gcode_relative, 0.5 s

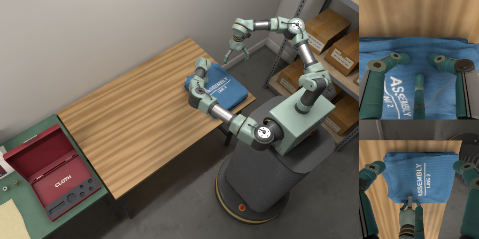R 559 -110 1080, 0 -5 -100, -88 48 -3, 126, tips 0 -71 146, 62 35 147, -61 35 146. L 594 112 884, 0 0 -100, 86 52 0, 40, tips 0 28 147, 24 -14 147, -25 -14 146. Base. Camera -206 917 2445, 39 -32 -87, -60 -80 2

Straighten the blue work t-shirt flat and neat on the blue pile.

T1 G91 G1 X-0.3 Y-0.2 Z0.1
T2 G91 G1 X0.2 Y0.4 Z-2.9 A0.0 B0.0 C0.0 S40.7
T2 M100 (index) 0.3 0.9 -0.9
T2 M100 (middle) 0.4 -1.0 0.7
